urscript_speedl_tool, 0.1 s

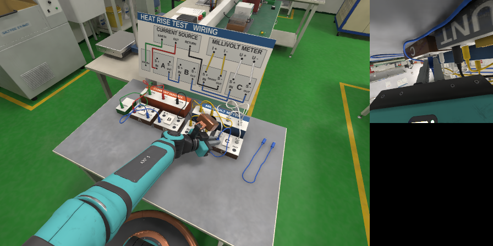R 145 623 433, 82 43 38, -42 0 91, 12. Camera 1484, 1 76 65, 100 -2 0

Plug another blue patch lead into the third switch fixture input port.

speedl(in_tool([0.032, -0.001, 0.014, 0.00, 0.00, 0.00]), a=5)
rq_move(255)
